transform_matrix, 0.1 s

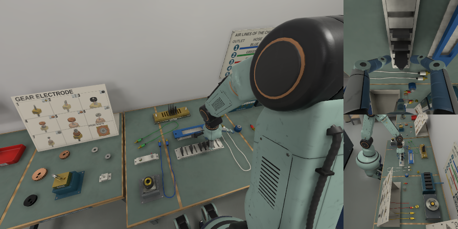R 340 -139 54, -1 -25 -97, 83 -54 13, 102, tips 0 -32 147, 28 16 147, -98 57 127. Base. Camera 52 184 650, 66 -22 -72, -32 -95 0
matrix: 0.553 0.833 -0.012 0.340 0.806 -0.538 -0.248 -0.139 -0.214 0.127 -0.969 0.054; gripper: 0.102; thumb: 0.000 -0.032 0.147; index: 0.028 0.016 0.147; middle: -0.098 0.057 0.127
base: 0.000 0.000 0.000

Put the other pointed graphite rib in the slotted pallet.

matrix: 0.553 0.833 -0.011 0.340 0.806 -0.538 -0.249 -0.139 -0.213 0.129 -0.968 0.049
